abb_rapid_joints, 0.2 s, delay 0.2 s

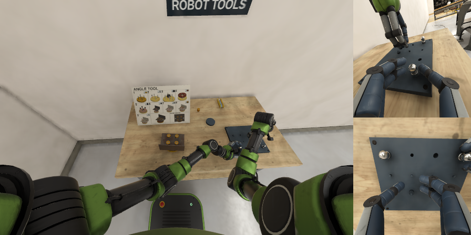R joints 31 18 96 -29 -86 -136, 505 -536 62, 0 0 -100, -17 99 0, 30, tips 0 -24 146, 12 23 146, -12 23 147. L joints -52 27 53 66 -54 -4, 439 -423 43, 39 -89 -22, -87 -29 -39, 24, tips 0 21 146, 12 -20 147, -12 -20 146. Torso joints 607. Base. Head 0 52. Camera 109 -3 786, 62 0 -79, 0 -100 0
T_ROB_R: MoveAbsJ [30.8,17.6,96.5,-29.2,-85.9,-135.9], vmax, fine, tool0;
T_ROB_R: g_MoveTo 30.1;
T_ROB_R: Set_thumb [0.0,-24.2,145.7];
T_ROB_R: Set_index [11.5,22.8,146.5];
T_ROB_R: Set_middle [-11.5,23.1,146.8];
T_ROB_L: MoveAbsJ [-51.9,27.3,53.5,66.0,-54.3,-3.8], vmax, fine, tool0;
T_ROB_L: g_MoveTo 24.1;
T_ROB_L: Set_thumb [0.0,21.4,145.6];
T_ROB_L: Set_index [11.5,-20.0,147.0];
T_ROB_L: Set_middle [-11.5,-19.5,146.3];
Set_torso [606.8];
Set_base [0.0,0.0,0.0];
Set_head [0.0,51.6];

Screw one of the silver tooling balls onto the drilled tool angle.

T_ROB_R: g_MoveTo 24.9;
T_ROB_R: Set_thumb [0.0,-20.2,144.2];
T_ROB_R: Set_index [11.5,20.8,145.5];
T_ROB_R: Set_middle [-11.5,20.1,145.8];
T_ROB_L: MoveAbsJ [-51.6,25.1,57.4,64.8,-55.3,-1.8], vmax, fine, tool0;
T_ROB_L: g_MoveTo 27.6;
T_ROB_L: Set_thumb [0.0,23.3,145.6];
T_ROB_L: Set_index [11.5,-22.5,147.0];
T_ROB_L: Set_middle [-11.5,-21.7,146.3];
